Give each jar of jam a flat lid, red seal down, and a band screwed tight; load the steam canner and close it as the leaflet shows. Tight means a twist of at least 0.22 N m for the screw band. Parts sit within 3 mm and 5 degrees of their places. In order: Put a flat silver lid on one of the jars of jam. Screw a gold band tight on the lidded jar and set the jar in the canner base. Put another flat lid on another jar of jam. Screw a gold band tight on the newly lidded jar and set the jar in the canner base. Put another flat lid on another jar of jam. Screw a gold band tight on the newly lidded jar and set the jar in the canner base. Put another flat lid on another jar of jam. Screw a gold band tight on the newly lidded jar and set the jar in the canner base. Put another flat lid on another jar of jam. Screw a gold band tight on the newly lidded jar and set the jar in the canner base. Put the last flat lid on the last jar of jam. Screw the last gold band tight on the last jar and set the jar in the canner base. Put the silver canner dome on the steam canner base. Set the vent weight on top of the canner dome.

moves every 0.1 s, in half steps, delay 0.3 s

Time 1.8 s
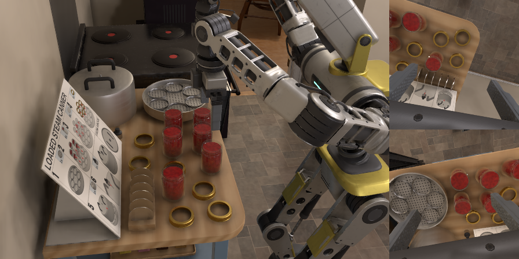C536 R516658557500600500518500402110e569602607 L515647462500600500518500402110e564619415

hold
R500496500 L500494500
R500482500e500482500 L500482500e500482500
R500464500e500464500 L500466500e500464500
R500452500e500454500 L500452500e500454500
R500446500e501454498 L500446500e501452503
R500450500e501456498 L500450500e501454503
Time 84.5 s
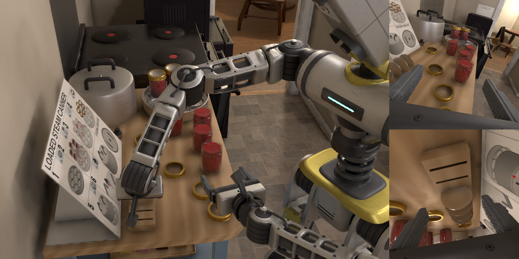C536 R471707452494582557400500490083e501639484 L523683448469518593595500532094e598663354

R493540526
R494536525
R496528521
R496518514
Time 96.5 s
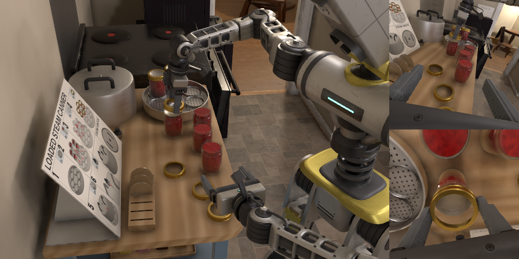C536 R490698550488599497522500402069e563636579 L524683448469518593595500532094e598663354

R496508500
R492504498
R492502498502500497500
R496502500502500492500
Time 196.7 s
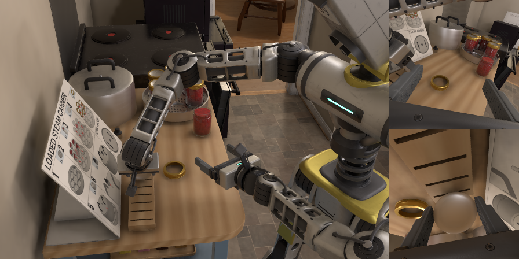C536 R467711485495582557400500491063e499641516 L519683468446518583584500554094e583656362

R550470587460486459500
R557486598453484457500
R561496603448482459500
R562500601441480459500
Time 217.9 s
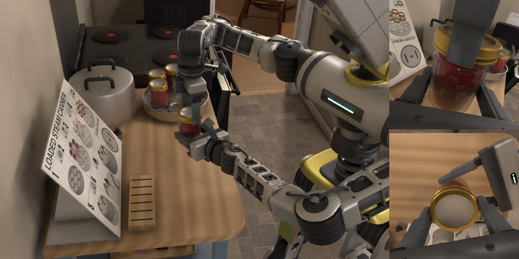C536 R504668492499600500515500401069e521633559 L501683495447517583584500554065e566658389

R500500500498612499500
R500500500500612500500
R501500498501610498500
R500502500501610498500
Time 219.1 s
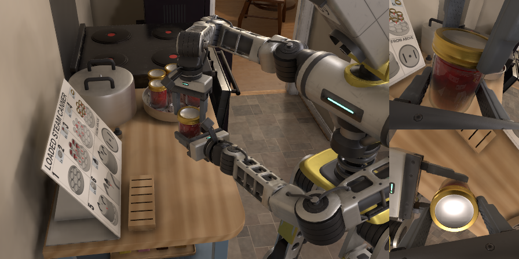C536 R503669492500600500421500561069e521634559 L501683495448517584585500553065e567658388

R500498500500522500500 L501500498500498500500
L500500500
hold
hold
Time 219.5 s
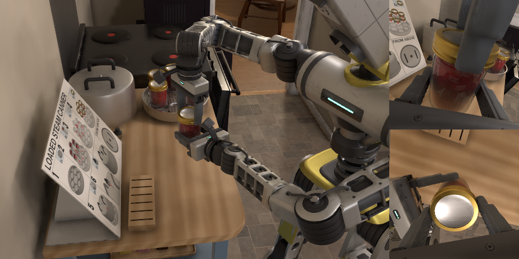C536 R503669492500600500444500583069e521634559 L501683495447517583584500554064e566658388

hold
hold
L500500500500498500529
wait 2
L500500500500498500500
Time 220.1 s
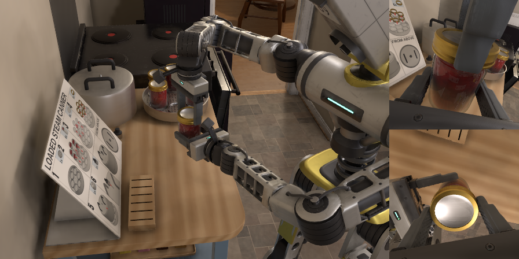C536 R503669492500600500445500583069e521634559 L501683495447517583585500553073e566658389

L506500490
L517500475
L534494453
L554484430
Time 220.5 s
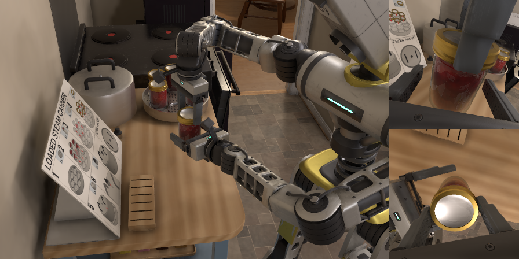C536 R503669492500600500446500584069e521634559 L502682494447517583584500554093e567658388

R501496510 L567460429503502499500e532450414
R497496528 L572426451e523422427
R494496560500504500500 L573402477506504499500e516408447
R489494594500510500500 L572392490506506499500e515404464
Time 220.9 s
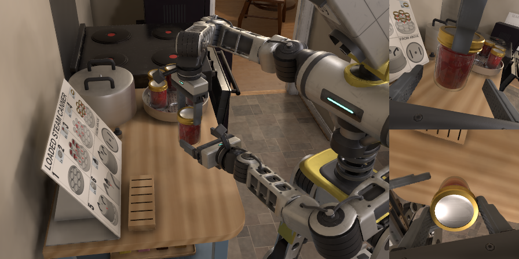C536 R503669492500600500446500584069e521634560 L512679481446517583584500554093e572652373

R487494617500516500500e602464563 L564396495506506499500e514410473
R484494626500522500500e604478552 L555412498506506499500
R483496628500524500500e598484539 L540436499
R482492629503524499500e585478526 L526452500
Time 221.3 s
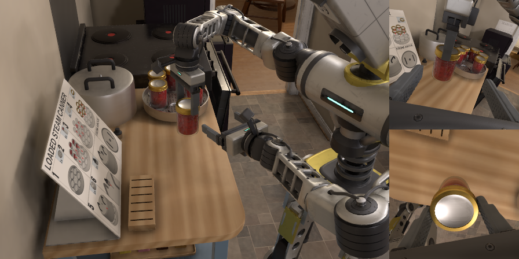C536 R501669510500600499451500587069e538627571 L526657478449514585585497552093e575632364

R483494628503524499500e573484519 L518470502
R483496628500526500500e558492512 L512482500
R483496631500526500500e547492508 L506490499
R486496630502524501500e533494504
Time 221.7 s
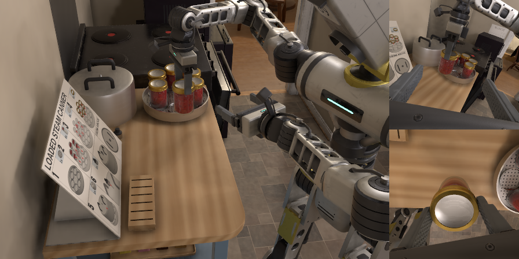C536 R497668538500600500468501595069e557623578 L533647477450514586586496551093e578622362

R487498617503520499500
R488502596500514500500 L500498500
R489506571500508500500
R492506547502504501500
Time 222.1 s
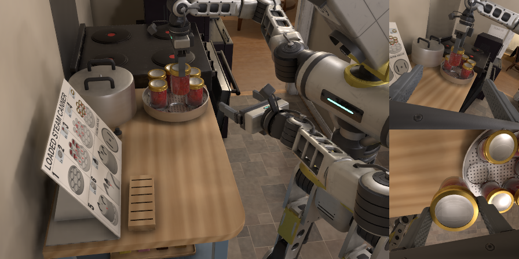C536 R494668565500600499485501599069e564622579 L534645477451514586586496550093e578621362

R494506529
R498504518
R499500509
R501498503
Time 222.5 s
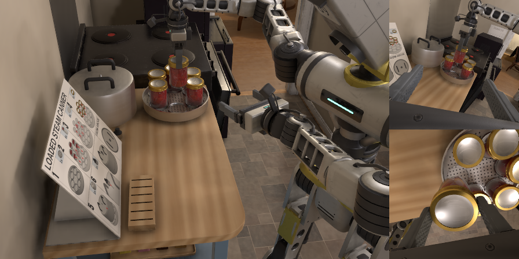C536 R493670577500600499489501599069e565622579 L534645477451513586586496550093e578621362

hold
hold
hold
R496518500
R493540500
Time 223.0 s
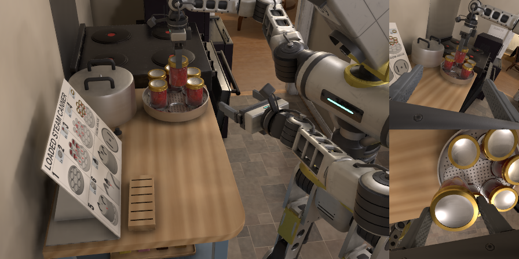C536 R493671578500600499489501599069e565622579 L534645477451513586586496550093e578621362

R494562499e494512501
R498572499e494514501
R501574498e494514501
R503568499
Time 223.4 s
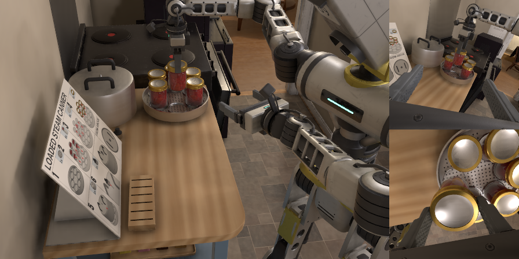C536 R492679578500600499489501599069e564623579 L534645477451513586586496550093e578621362

R501552498
R500536500
R500520500
R501512498
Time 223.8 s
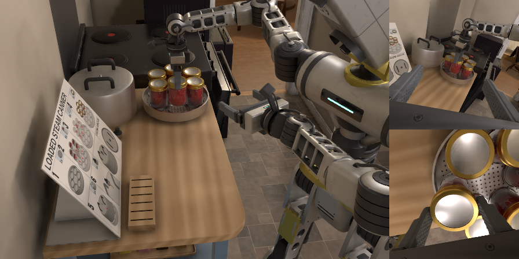C536 R492694578500600499488501599069e563625579 L534645477451513586586496550093e578621362

R501506498
hold
R500496500
hold
